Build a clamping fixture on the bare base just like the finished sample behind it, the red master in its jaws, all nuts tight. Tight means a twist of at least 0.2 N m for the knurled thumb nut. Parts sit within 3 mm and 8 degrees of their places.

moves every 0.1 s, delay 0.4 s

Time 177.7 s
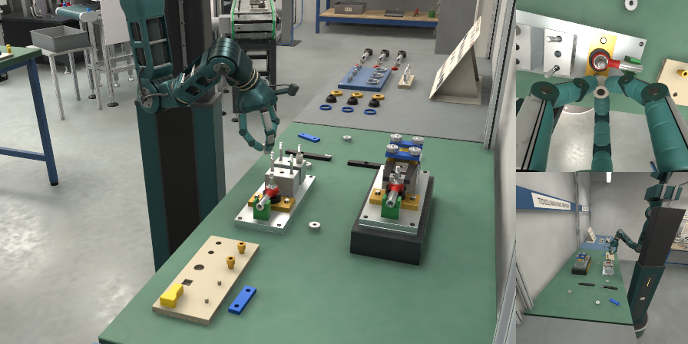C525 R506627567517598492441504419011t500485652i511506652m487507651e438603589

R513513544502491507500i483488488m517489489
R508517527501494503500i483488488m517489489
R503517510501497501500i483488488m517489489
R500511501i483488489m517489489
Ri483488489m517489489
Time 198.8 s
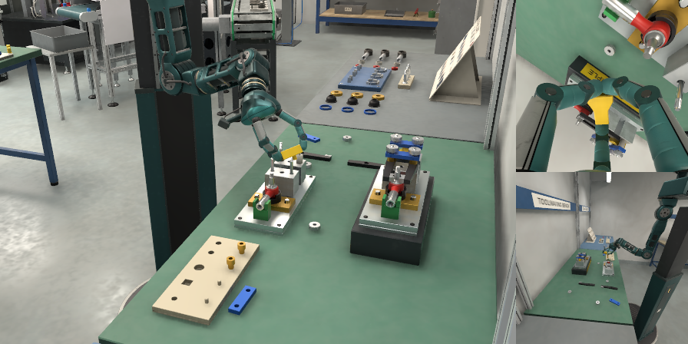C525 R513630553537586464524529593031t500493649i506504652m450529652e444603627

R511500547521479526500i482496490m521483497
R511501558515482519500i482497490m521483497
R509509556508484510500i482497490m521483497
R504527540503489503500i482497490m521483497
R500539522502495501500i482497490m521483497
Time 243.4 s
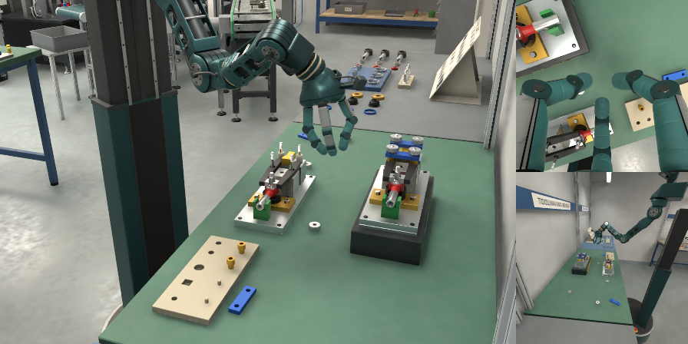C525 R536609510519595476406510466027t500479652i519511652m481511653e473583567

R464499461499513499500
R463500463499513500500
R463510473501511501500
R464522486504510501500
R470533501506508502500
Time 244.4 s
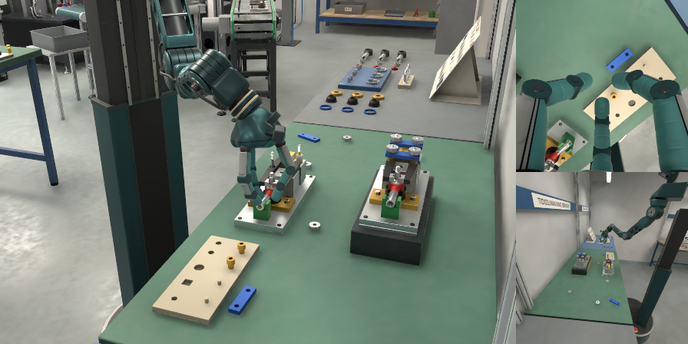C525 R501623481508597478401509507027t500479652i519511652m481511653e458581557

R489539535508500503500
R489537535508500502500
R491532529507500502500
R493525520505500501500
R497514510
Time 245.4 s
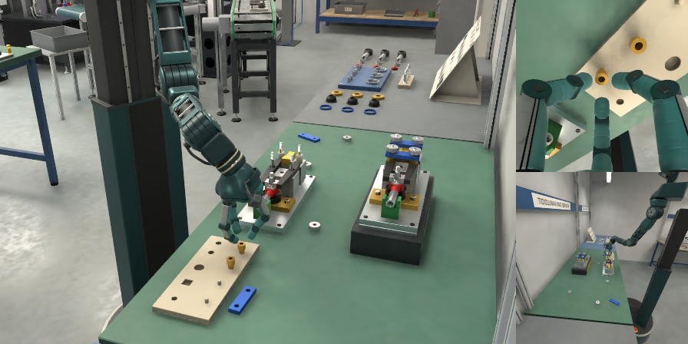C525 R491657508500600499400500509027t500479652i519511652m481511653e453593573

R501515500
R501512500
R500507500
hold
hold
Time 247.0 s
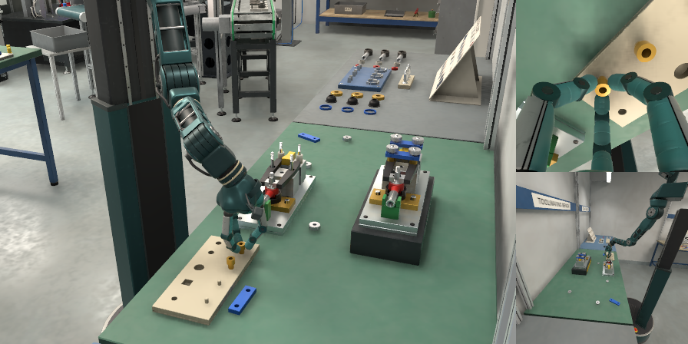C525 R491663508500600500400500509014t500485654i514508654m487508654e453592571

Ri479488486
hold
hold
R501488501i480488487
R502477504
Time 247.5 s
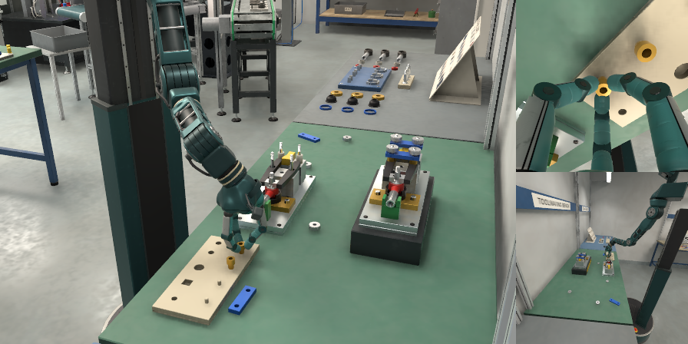C525 R491663508499600500400499509011t500487652i513508653m489507652e453592571

R508471517500497500500
R514470531500495500500
R518472541500494501500
R520477545500493501500
R521480546499493500500
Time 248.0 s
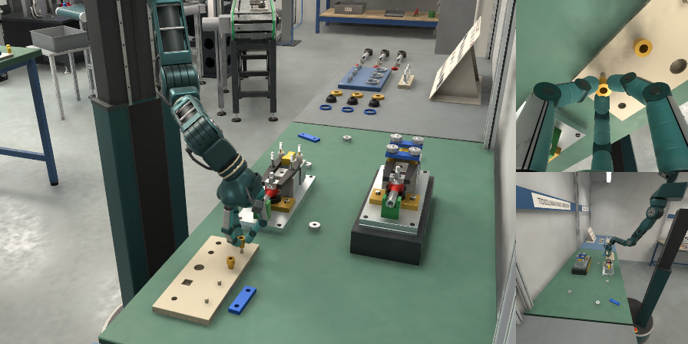C525 R492655511500600500400500508011t500487652i513508652m489507652e453594575

R521481546499492500500
R521482546500492501500
R521482545500492501500
R521481546499491500500
R521481546499490500500
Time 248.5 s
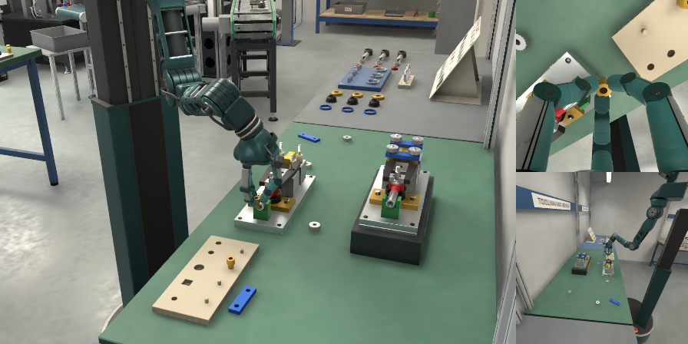C525 R501643532499600497400499496011t500487652i513508652m489507652e453600591

R521482546500490501500
R521484545500489501500
R520490543500488501500
R518498539500488501500
R512508524500492500500
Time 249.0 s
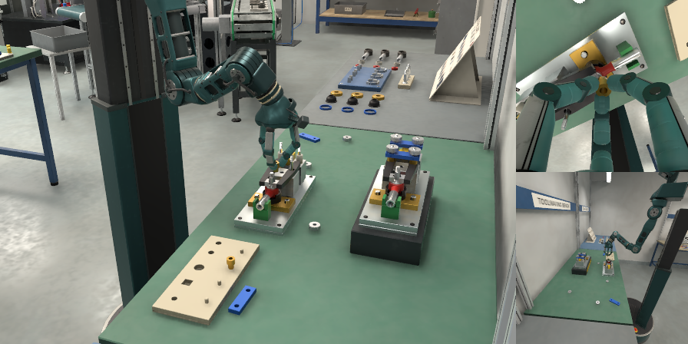C525 R512633558499600495402498479011t500487652i513508652m489507652e453601600

R505513509
R500510501i479488486m519490488
Rm519490488
Rm520490488
Rm520490488
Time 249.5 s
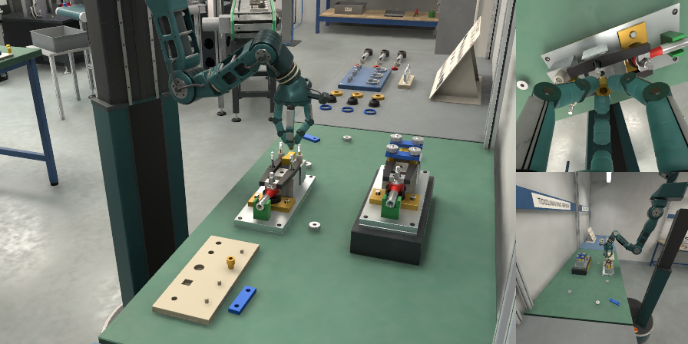C525 R521631576498600493408495462011t500487652i513508652m489507652e454602604

Rm520491488
R500502501m519491488
R500505501m520491488
R500507501499500501500m520491488
R500506500m520491488
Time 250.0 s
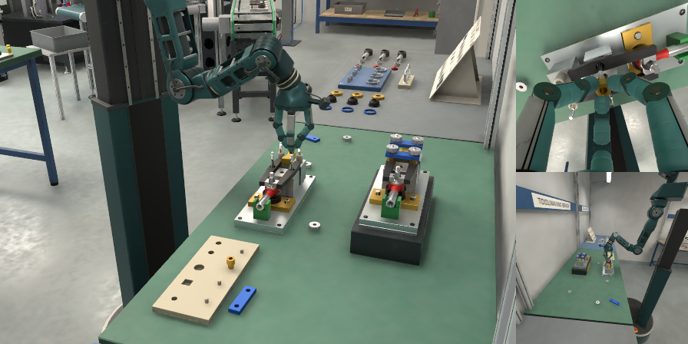C525 R521633576498600494407496462011t500487652i513508652m489506652e454602604

R500504500500500500500m520491488
Rm520491488
Rm520491488
Rm520491488
R500501500m520491488
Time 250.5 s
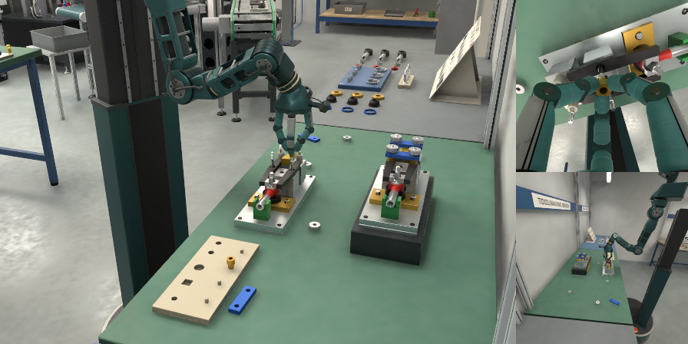C525 R521636576497600493408495462011t500487652i513508652m489507652e453602605

R500506500m520491488
R500512500m520491488
R500517500m520491488
R501518500m520491488
R501515500t501514493m520491488
R501511499t501514493m520491488
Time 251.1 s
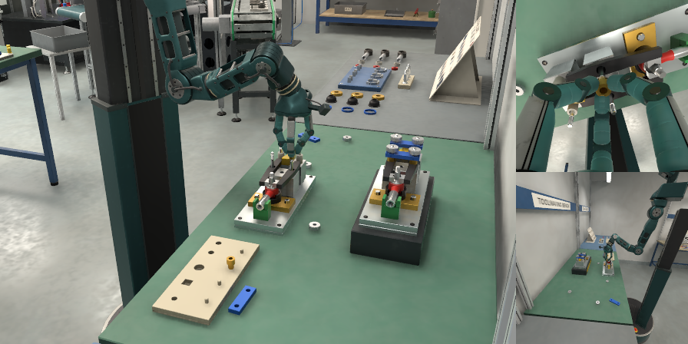C525 R521639576498600493407495462011t500487652i513508652m489507652e452602605

R501506499t501514493m520491488
Rt501514493m520492488
Rm520492488
Ri479487485m520492488
Rm520492488
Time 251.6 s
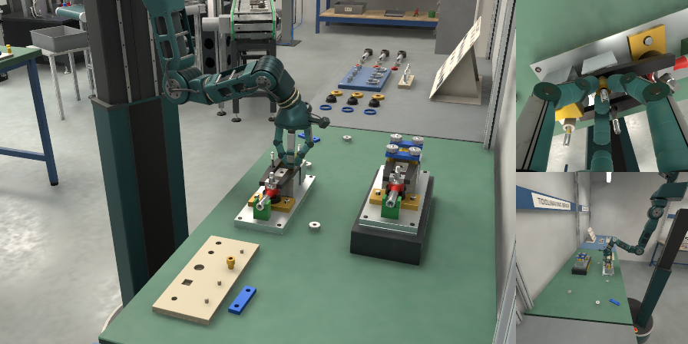C525 R521646576498600493407495462011t500487652i513508652m489507652e450603606

R500502500m520492488
R500505501t501514493m520492488
Rt501514492m520492488
Rt501514492m520492488
Rt501514493m520492488
Rt501514493m520492488
Rt501511495i483490490m515494492
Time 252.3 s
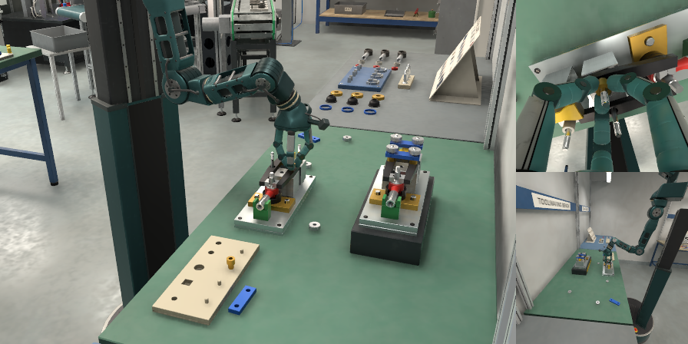C525 R521647577498600493407495462011t500487652i513508652m489507652e450603606

Rt500504498i494497497m505498497
Rt500499500i501500500m499500500
Rt500499500
Rt500498500i501501500m499501500
Rt500497500i501501500m498501500
Rt500495500i503502500m497502500
Ri503501499
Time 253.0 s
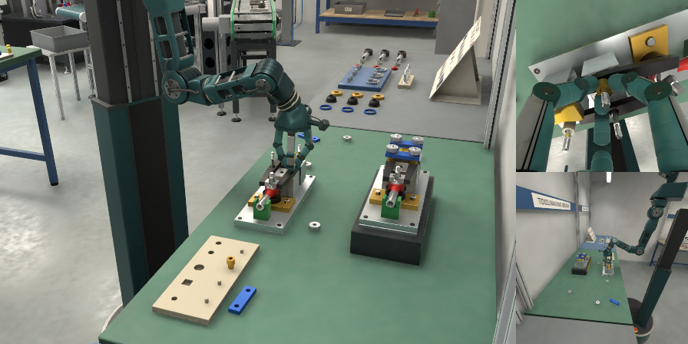C525 R521647577498600493407495462014t500486652i515509653m487507653e450603606

Rt500496500i501501500
Ri499500500
R499499500m499501500
R499492500
R500486500m499501500
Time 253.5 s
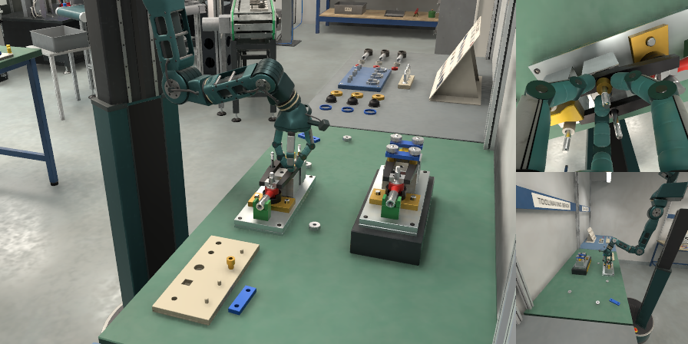C525 R521647577498600493407495462023t500480652i518510653m484509653e450603606

R501489499
R500496500
Rt500500501
hold
R500498499t500498500i502501500m498501500
R500486498
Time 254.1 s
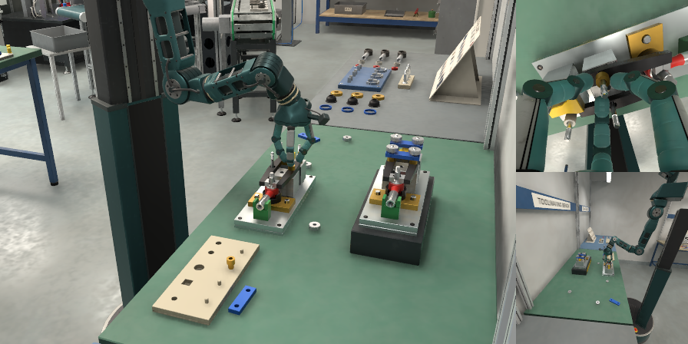C525 R521643577498600493407495462023t500480652i517510652m483510653e451603606

R498473495500502500500t500499500
R493464484500506500500
R487464471500509499500
R483474460501512499500
R479487452501515500500
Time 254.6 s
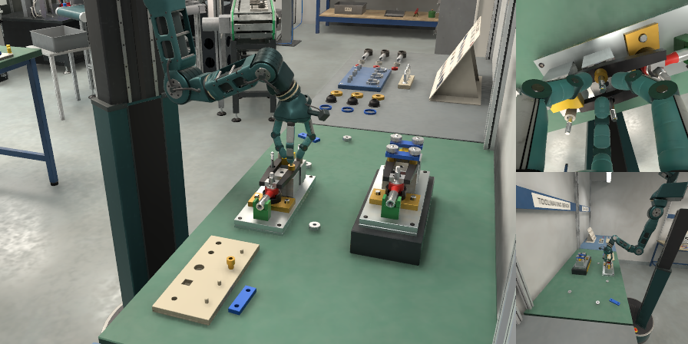C525 R520637576498600493407496463027t500478652i519511653m481511653e452602605

R478496449501515500500
R478499449501515499500
R478500449500514499500
R479500449500513499500
R478500449501512500500
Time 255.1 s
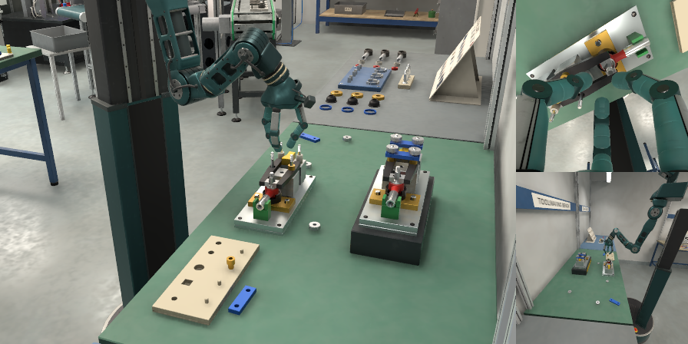C525 R511625554498600495401498486027t500478653i519511653m481511653e455600596

R478500449501511500500
R478500449500511499500
R478501450500510499500
R478504451500509500500
R480511452500508500500
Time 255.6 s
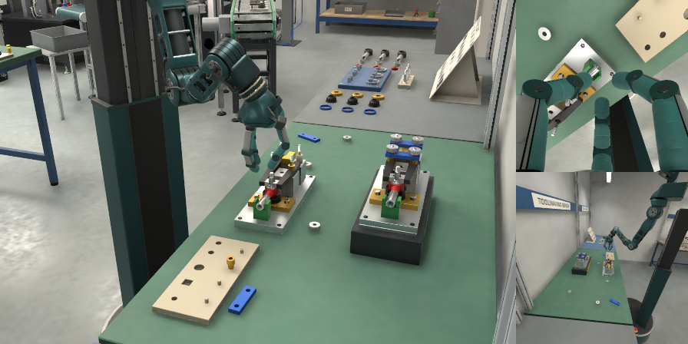C525 R499625526499600498400499510027t500478653i519511653m481511653e455596581

R483525460500506500500
R487539470500505500500
R492549480
R496551489499502500500
R499545496
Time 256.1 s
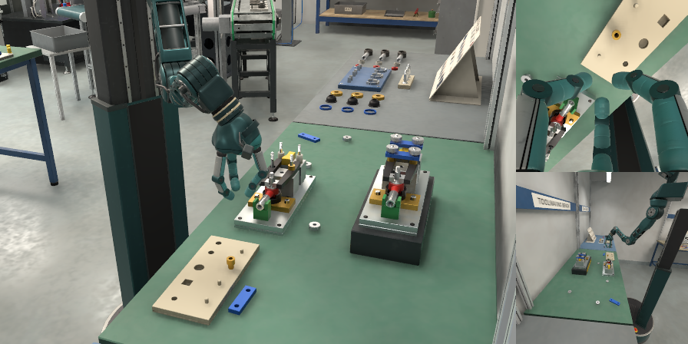C525 R489631500500600500403500526027t500478653i519511653m481511653e453589566

R500536500
R500521501
hold
hold
hold
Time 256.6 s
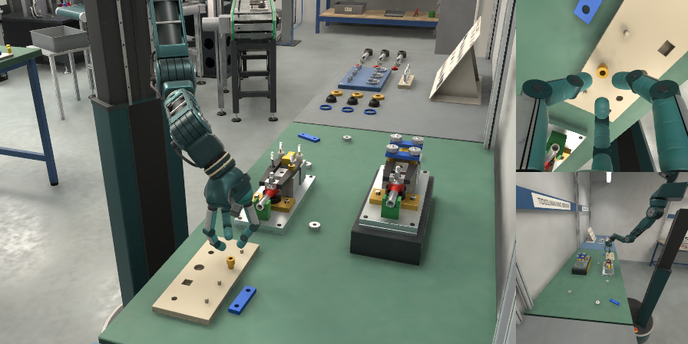C525 R486655494500600501404499529027t500478653i519511653m481511653e453586562

hold
R501500500
hold
R501500500
hold
hold
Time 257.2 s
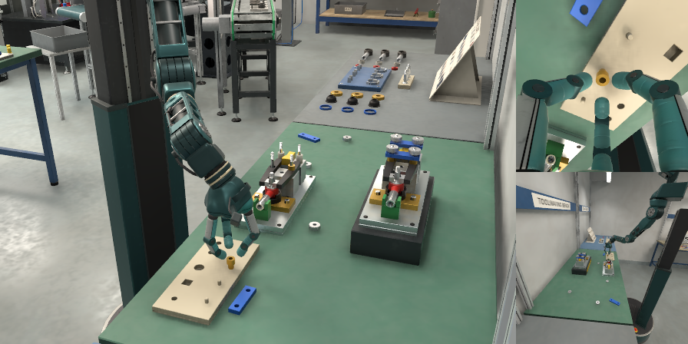C525 R486657494500600500404500529027t500478653i519511653m481511653e453586562

R499506500
R499512500
R499514500
R499512500
R499507501
hold
